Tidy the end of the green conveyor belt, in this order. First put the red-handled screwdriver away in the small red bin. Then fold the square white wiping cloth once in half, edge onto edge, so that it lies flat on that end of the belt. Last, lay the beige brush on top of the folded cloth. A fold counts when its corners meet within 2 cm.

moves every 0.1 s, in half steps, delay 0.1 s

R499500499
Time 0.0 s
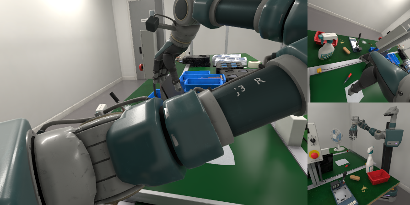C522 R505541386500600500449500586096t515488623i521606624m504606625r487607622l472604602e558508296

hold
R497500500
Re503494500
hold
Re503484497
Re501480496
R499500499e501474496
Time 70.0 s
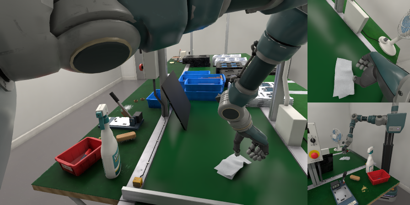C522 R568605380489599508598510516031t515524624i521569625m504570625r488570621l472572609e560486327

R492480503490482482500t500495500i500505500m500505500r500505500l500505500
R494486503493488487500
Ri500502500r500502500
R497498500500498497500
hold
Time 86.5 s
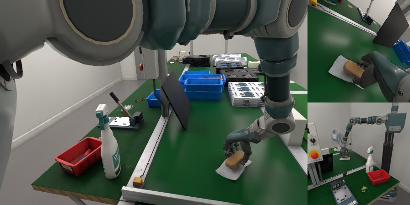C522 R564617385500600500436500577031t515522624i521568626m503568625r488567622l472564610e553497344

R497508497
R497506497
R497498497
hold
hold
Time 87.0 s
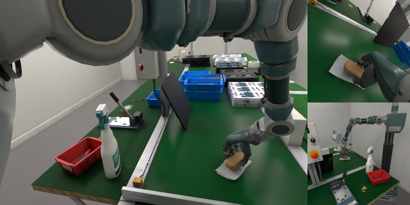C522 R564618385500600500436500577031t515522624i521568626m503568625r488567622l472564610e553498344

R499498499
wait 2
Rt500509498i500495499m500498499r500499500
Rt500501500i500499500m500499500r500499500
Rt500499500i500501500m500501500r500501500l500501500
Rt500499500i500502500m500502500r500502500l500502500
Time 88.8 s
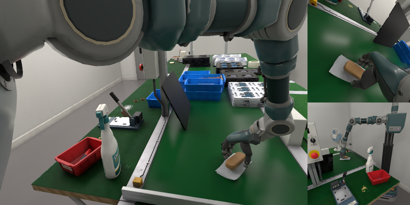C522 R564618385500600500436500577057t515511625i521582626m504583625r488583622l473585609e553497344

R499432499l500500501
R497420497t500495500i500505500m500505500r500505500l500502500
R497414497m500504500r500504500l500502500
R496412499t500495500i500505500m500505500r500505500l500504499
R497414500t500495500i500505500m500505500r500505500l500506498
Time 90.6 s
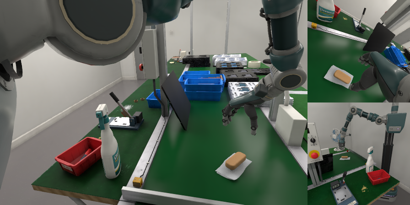C522 R564584385500600500436500577080t515499625i521594626m504594625r488595622l472595607e547466342

hold
hold
hold
hold
hold
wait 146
done
